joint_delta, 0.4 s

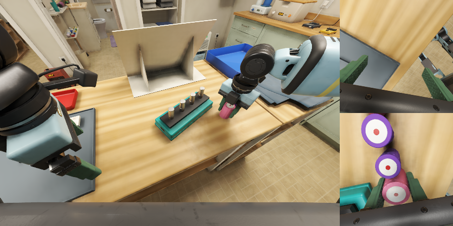R joints 136 46 -105 105 98 -82 -74, 516 -233 28, 1 1 -100, -75 -66 -1, 41. L joints 152 51 -90 140 -60 91 41, 308 185 147, 0 0 -100, -75 -66 0, 110. Torso joints 329. Base. Head 0 51. Camera 215 0 384, 63 0 -77, 0 -100 0

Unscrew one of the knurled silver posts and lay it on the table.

R504501503501504495500516
